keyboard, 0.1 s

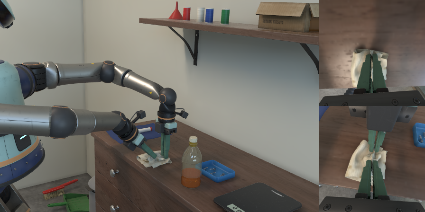R -8 547 1251, 54 71 44, 63 0 -77, 4. L 38 561 1284, -1 100 -1, 61 -1 -79, 4. Camera 581, 1 28 96, 100 -3 0

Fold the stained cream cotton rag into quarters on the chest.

R> z2 L> z13
